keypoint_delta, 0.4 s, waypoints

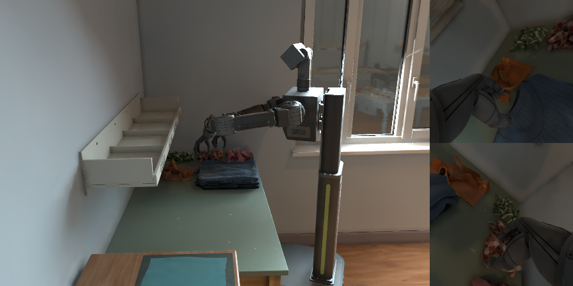R 14 763 2270, 3 100 -1, -98 3 22, 42, tips 13 13 105, 18 66 105, 3 69 105, -10 68 102, -23 69 91. L -78 709 2010, 13 99 -5, 92 -14 -37, 40, tips 12 -13 104, 17 -65 105, 4 -65 105, -10 -67 102, -23 -68 92. Base. Camera 867, -1 31 95, 100 2 0

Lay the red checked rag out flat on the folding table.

R505512507499501503490498501t500498500i500502500m500499500r500500500l500501500 L500500500495501501504500498t500500500i500500500m500500500r500500500l500499500 B500500500
